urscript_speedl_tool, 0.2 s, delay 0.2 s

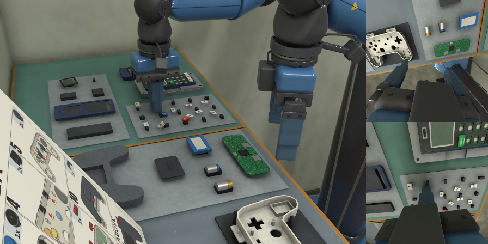R -55 432 792, 0 100 0, 92 0 38, 0. L 159 338 532, 0 100 0, 8 0 100, 94. Camera 448, 1 51 86, 100 -1 0

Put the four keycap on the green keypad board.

speedl(in_tool([-0.013, -0.011, -0.058, 0.00, 0.00, 0.04]), a=5) # right
rq_move(209) # right
speedl(in_tool([0.000, 0.000, 0.000, 0.00, 0.00, 0.00]), a=5) # left
rq_move(0) # left
